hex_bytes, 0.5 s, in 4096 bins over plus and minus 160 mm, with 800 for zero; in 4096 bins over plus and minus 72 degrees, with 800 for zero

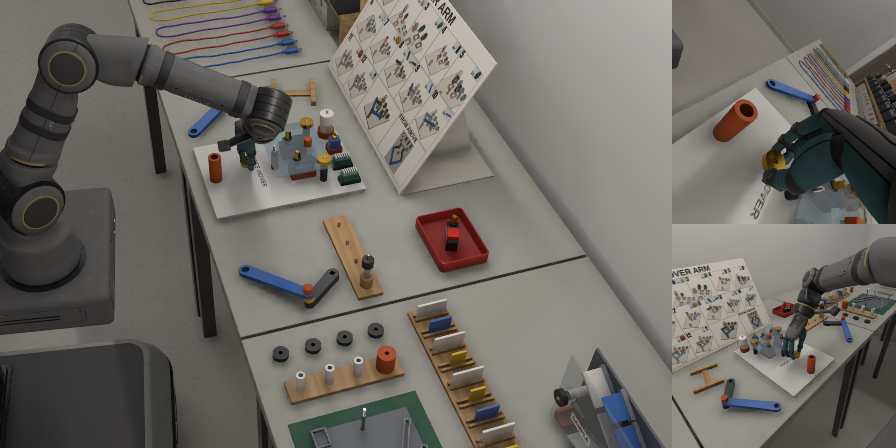R -120 1090 1253, 0 100 0, -33 0 94, 17, tips 12 23 105, 19 54 106, 3 51 105. Camera 1134, 3 71 71, 100 -4 0

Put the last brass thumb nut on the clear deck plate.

75280E65F800800800F708168057FD800800800800800800
